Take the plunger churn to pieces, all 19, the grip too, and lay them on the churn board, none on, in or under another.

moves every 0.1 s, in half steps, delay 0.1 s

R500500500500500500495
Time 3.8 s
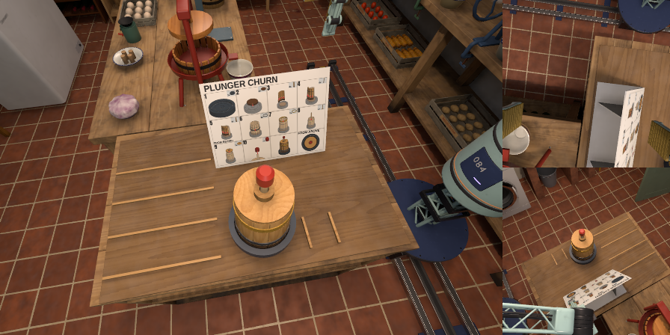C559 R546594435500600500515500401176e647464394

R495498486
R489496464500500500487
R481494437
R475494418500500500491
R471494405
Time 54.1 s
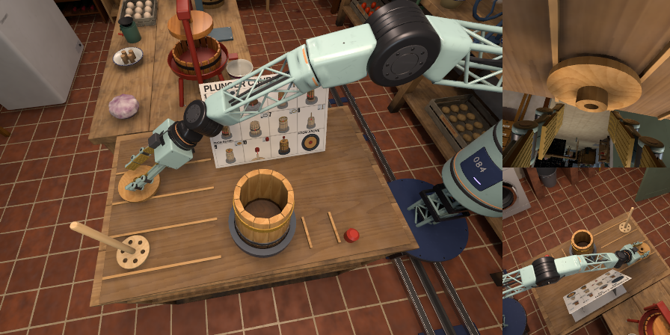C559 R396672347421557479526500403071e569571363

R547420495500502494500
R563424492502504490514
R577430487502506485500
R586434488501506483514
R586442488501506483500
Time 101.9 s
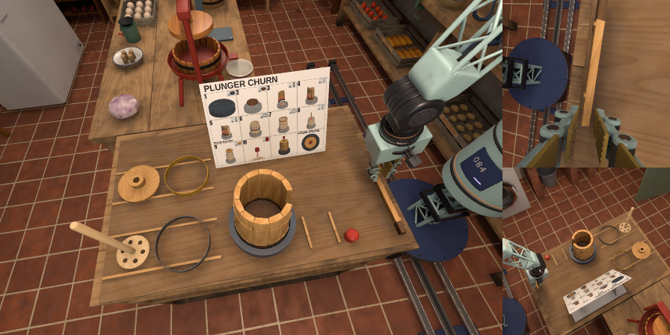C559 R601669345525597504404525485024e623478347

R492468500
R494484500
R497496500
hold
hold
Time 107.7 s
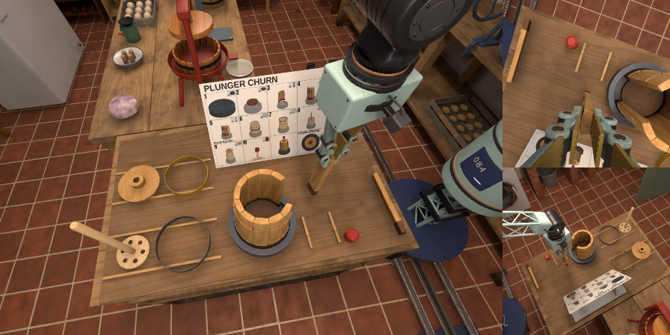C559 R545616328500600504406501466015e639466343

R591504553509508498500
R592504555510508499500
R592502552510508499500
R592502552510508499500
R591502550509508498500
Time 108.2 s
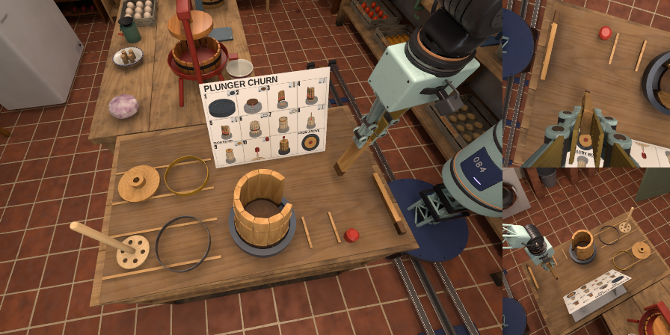C559 R567617341498600510404501472015e657455348

R592502552509508498500
R591502553510508499500
R584508561514508501500
R571516570518508500500
R548528583524508500500
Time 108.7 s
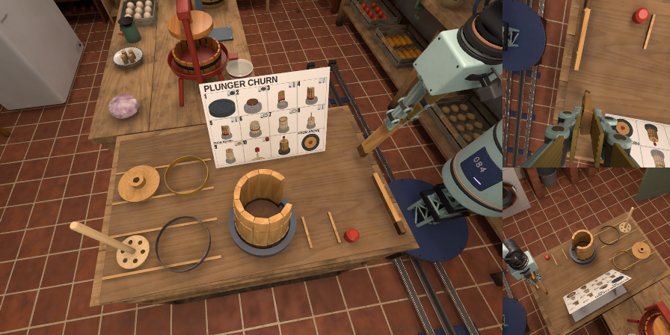C559 R591618355495598517402499479015e674448352

R526538592531506502500
R508544595535504503500
R499544592537504505500
R497548581535504506500
R496552565529502506500
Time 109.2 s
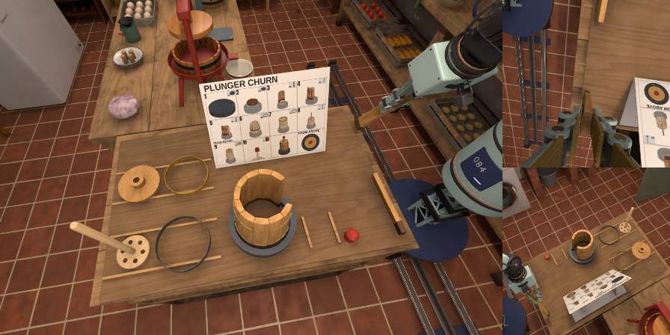C559 R599629382494590542401501484015e666451353

R497554532520498504500
R499552501508498500500
R500548473499496496500
R501548459491494492500
R503550446484494488500
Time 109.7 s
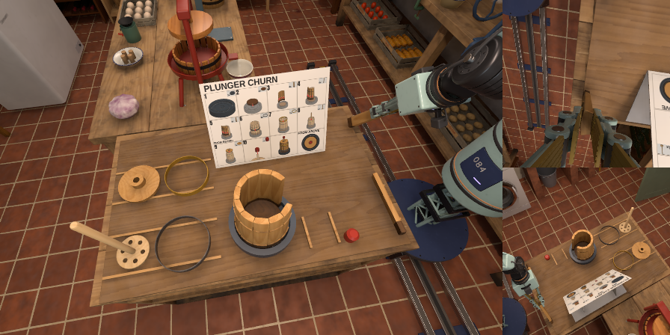C559 R599643384493586551402503482015e648460348

R504560445477494483500
R503566449473496479500
R504568453469500477500
R501568459469504477500
R499566466470508479500
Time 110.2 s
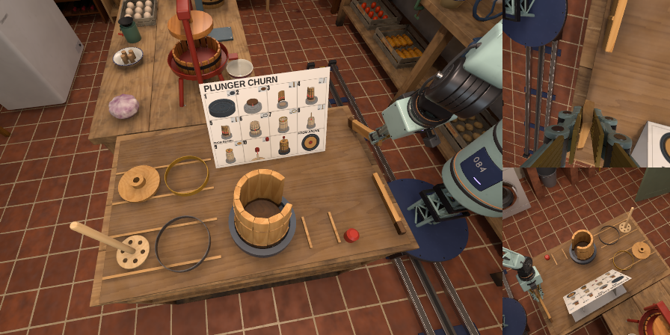C559 R601656371505593537403514478015e637467346

R499564472470510481500
R498560477471510486500
R497552484475510490500
R496546490478510493500
R497538494482510495500
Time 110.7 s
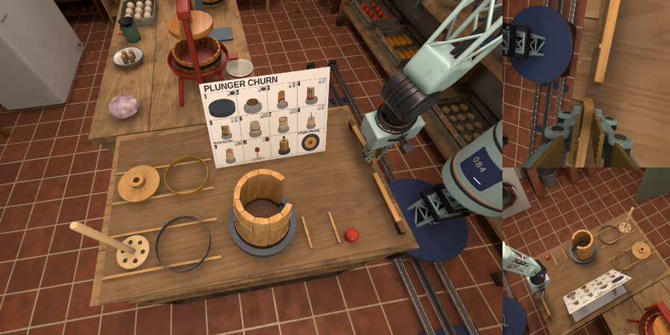C559 R601673363523596515405526482016e621479352

R499534496485508498500
R499526499489506499500
R497518500492504500500
hold
R497512500
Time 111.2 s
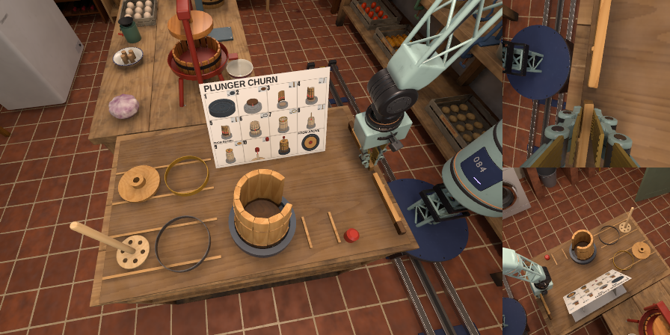C559 R601679363526596504405527485015e615485359

hold
hold
R499508501
R499504501500502503514
R499504501499502501509
R499504501500500500500
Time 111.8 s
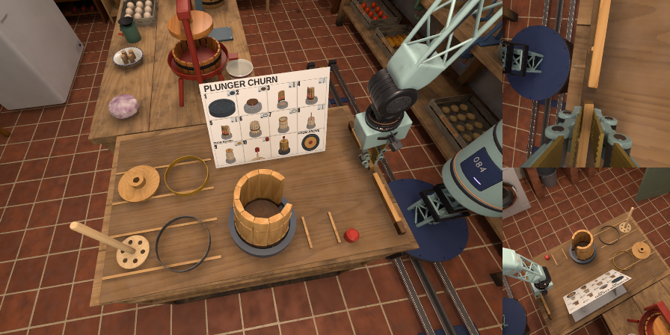C559 R601679363526596504405526485015e615485359

hold
hold
hold
hold
hold
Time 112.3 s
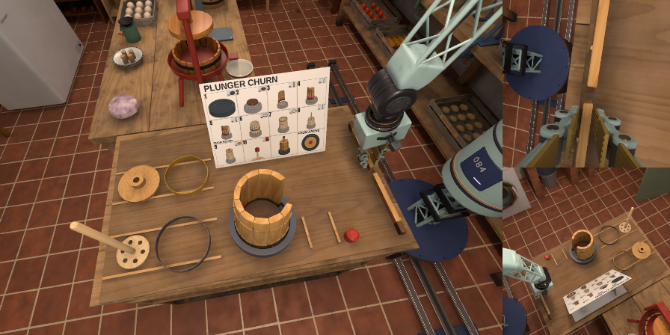C559 R601679363526597504405526485024e614485360

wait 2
R496484498
R490466498
R487448498
R483438496
R478430490500504500500
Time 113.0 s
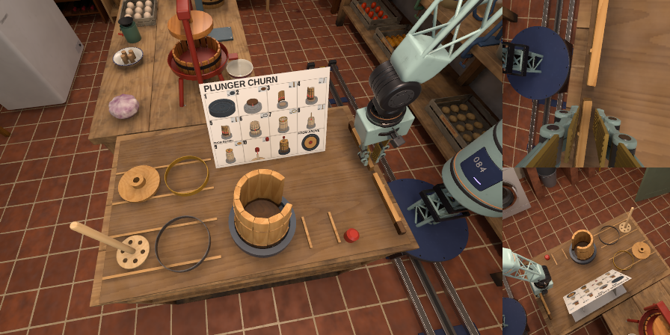C559 R599673362525597504404526485024e619480359

R468426483501508501504
R456426469500514503500
R447428459500518503500
R442428453501520504500
R440428451501522504500
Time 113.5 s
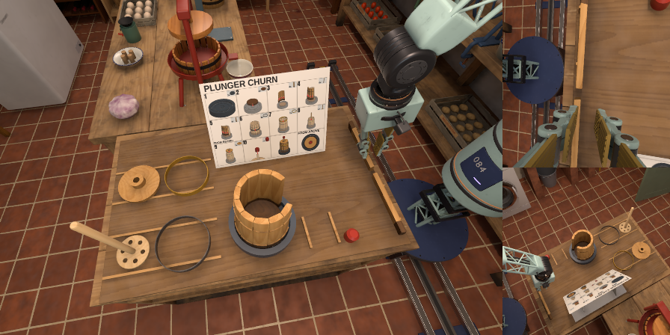C559 R591655358523597502403523493028e632470357

R440426451500522506500
R439428453500522506500
R438426451500522506500
R438426451500522506504
R438430451500520506500
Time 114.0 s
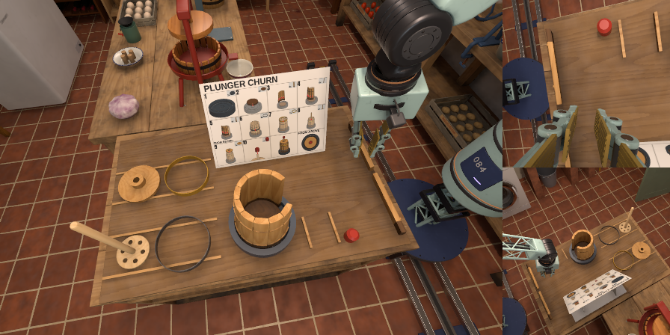C559 R573633344518598500403518515028e640465352

R436434450500522506500
R431442444498522507497
R425454441498522507500
R420470438500520506500
R417484435500518506500
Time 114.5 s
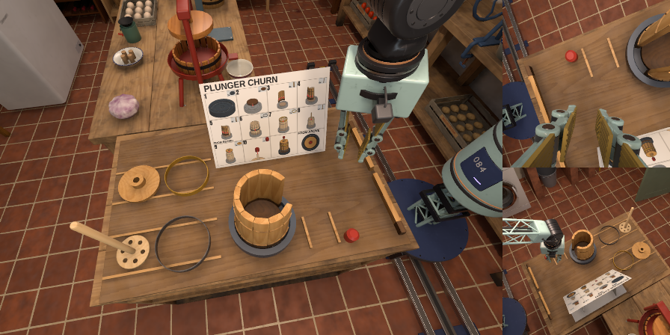C559 R555616330512599498407512534030e640465347

R416500433498518507500
R416508433498518507500
R413512433500516508500
R413514433500516508500
R414514434500516508500
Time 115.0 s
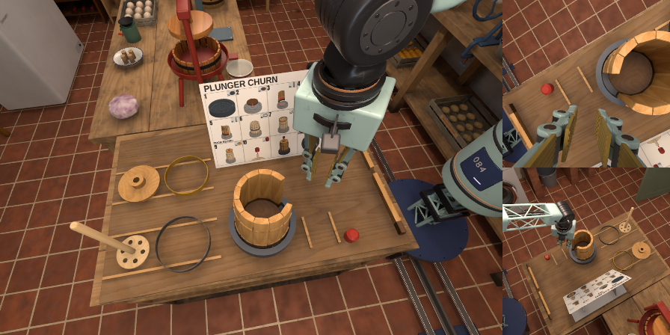C559 R533615313509600498413509549029e627476338

R420522440500516508500
R444536456498510507500
R473548476497506505500
R492552491497502505500
R499548496
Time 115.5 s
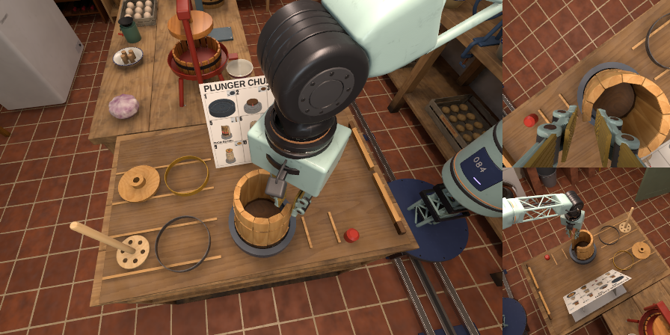C559 R516622300506600498419506558029e615488330

R501540499
R501528499
R501514499
hold
hold
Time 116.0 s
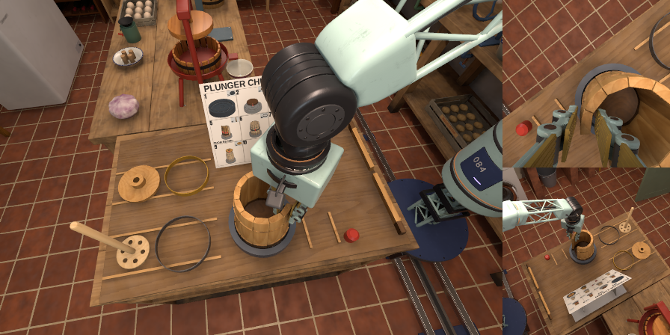C559 R516631299504600497419505558029e613491329

R500500500
R500502500500500500471
hold
hold
hold
hold
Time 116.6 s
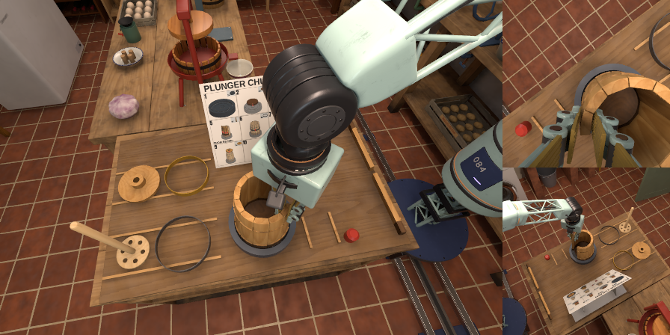C559 R516631299504600497419505558019e613491329

hold
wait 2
R500490500
R500480500
R500468500
R500460500
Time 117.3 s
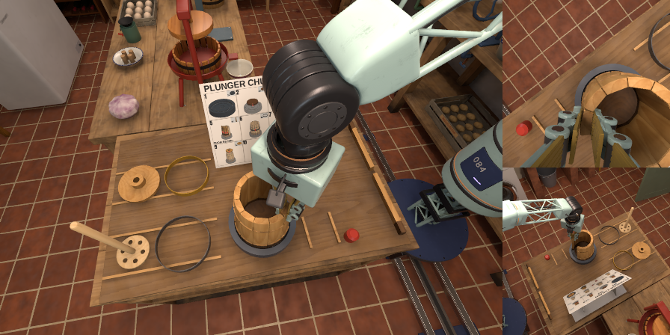C559 R516629299504600497419505558015e614490329

R501448499
R510442496500498500500
R541454482500490500500
R572472473499482501500
R593490489497476503500
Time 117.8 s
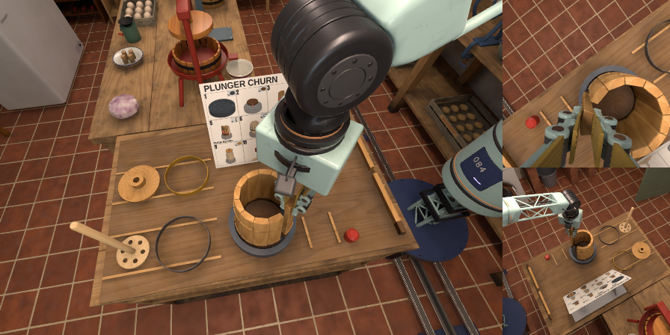C559 R520617298504600497417505556015e620483330

R597496518496474501500
R596498541490472498500
R592500549492470497500
R589500554492472497500
R589502552492472497500
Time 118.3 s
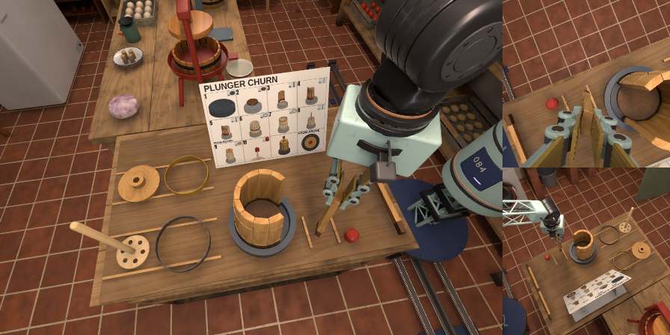C559 R542616301500600493407503536015e640467336

R591502553492470497500
R592504552493470498500
R594510548489472499500
R593518538482474498500
R586530525476478497500
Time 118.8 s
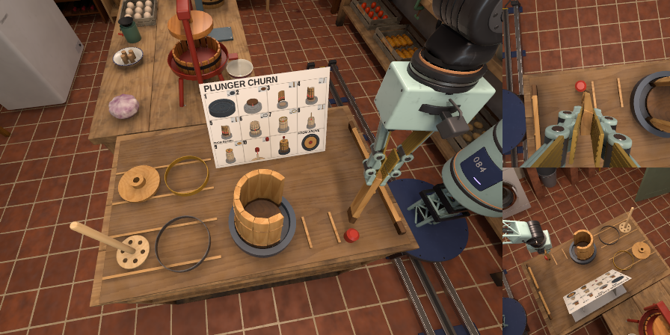C559 R570617315501599483400502507015e656456347

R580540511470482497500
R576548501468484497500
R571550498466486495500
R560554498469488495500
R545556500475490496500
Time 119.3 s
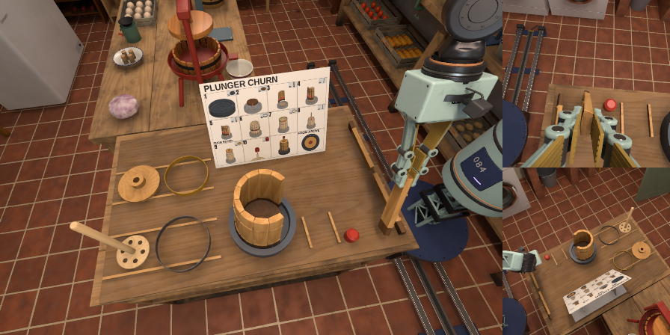C559 R591628318505591458401500489015e656455357

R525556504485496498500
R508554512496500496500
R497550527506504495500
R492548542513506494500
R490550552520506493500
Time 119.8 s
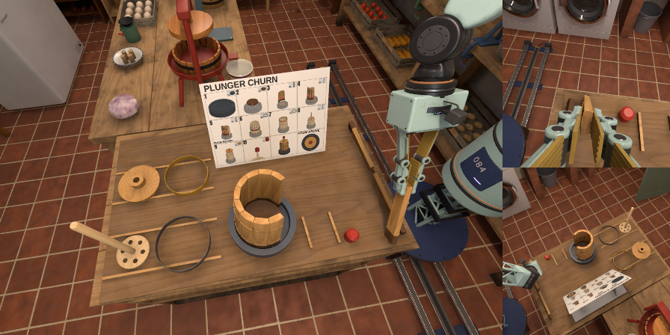C559 R597642321508585448401502487015e642463363

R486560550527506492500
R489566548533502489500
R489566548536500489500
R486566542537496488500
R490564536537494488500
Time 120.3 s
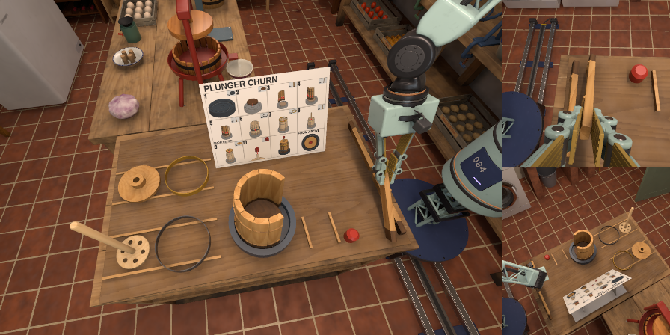C559 R595656335515592465401513492015e631471363

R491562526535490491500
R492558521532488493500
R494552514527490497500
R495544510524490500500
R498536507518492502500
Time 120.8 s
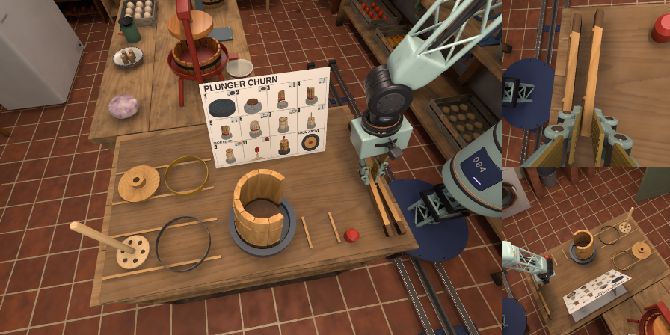C559 R593672342527596490404526488016e617482353

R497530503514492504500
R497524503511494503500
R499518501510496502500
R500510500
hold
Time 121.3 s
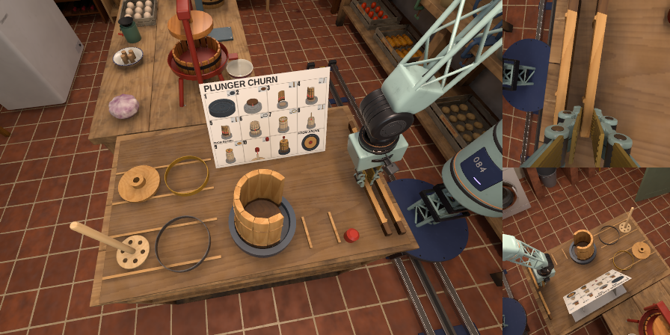C559 R592679343526596503405526485015e613487346

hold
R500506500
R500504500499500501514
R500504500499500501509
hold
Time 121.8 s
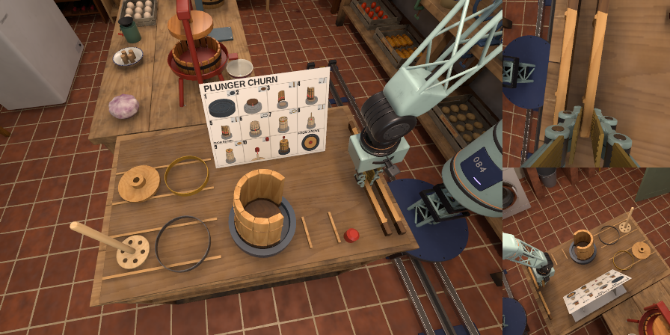C559 R592679343525597504405526485015e613487345

hold
hold
R500498500
hold
hold
